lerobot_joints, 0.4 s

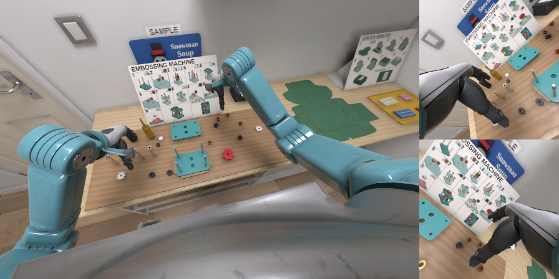R joints 43 17 -28 100 16 -94 30, 556 -167 216, 0 0 -100, 100 1 0, 96, tips 15 -11 123, 24 102 125, 6 105 125. L joints 22 24 -26 142 13 -113 38, 380 178 222, -1 0 -100, -100 0 1, 96, tips 15 11 123, 24 -102 125, 6 -105 125. Torso joints 382. Base. Camera 111 -17 624, 52 -13 -85, -24 -97 0
{"right_j1.pos": 43.2, "right_j2.pos": 17.0, "right_j3.pos": -28.3, "right_j4.pos": 100.4, "right_j5.pos": 16.2, "right_j6.pos": -93.7, "right_j7.pos": 29.6, "right_grip.pos": 100, "right_thumb_x.pos": 15.2, "right_thumb_y.pos": -11.0, "right_thumb_z.pos": 123.4, "right_index_x.pos": 24.0, "right_index_y.pos": 102.2, "right_index_z.pos": 125.4, "right_middle_x.pos": 6.0, "right_middle_y.pos": 104.9, "right_middle_z.pos": 125.3, "left_j1.pos": 21.9, "left_j2.pos": 24.2, "left_j3.pos": -25.6, "left_j4.pos": 142.0, "left_j5.pos": 13.5, "left_j6.pos": -113.2, "left_j7.pos": 38.0, "left_grip.pos": 100, "left_thumb_x.pos": 15.2, "left_thumb_y.pos": 11.0, "left_thumb_z.pos": 123.4, "left_index_x.pos": 24.0, "left_index_y.pos": -102.2, "left_index_z.pos": 125.4, "left_middle_x.pos": 6.0, "left_middle_y.pos": -104.9, "left_middle_z.pos": 125.3, "t1.pos": 381.7, "forward.pos": 0.0, "left.pos": 0.0, "turn_left.pos": 0.0}

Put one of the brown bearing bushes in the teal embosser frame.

{"right_j1.pos": 38.7, "right_j2.pos": 19.1, "right_j3.pos": -29.0, "right_j4.pos": 88.1, "right_j5.pos": 20.6, "right_j6.pos": -73.5, "right_j7.pos": 18.8, "right_grip.pos": 64, "right_thumb_x.pos": 15.3, "right_thumb_y.pos": 9.6, "right_thumb_z.pos": 124.4, "right_index_x.pos": 23.7, "right_index_y.pos": 81.0, "right_index_z.pos": 125.6, "right_middle_x.pos": 5.9, "right_middle_y.pos": 83.7, "right_middle_z.pos": 125.3, "left_j1.pos": 24.6, "left_j2.pos": 27.7, "left_j3.pos": -19.8, "left_j4.pos": 121.8, "left_j5.pos": 21.1, "left_j6.pos": -94.2, "left_j7.pos": 27.2, "left_grip.pos": 64, "left_thumb_x.pos": 15.4, "left_thumb_y.pos": -9.5, "left_thumb_z.pos": 124.4, "left_index_x.pos": 23.7, "left_index_y.pos": -81.0, "left_index_z.pos": 125.6, "left_middle_x.pos": 6.0, "left_middle_y.pos": -83.8, "left_middle_z.pos": 125.3, "t1.pos": 381.6, "forward.pos": 0.0, "left.pos": 0.0, "turn_left.pos": 0.0}
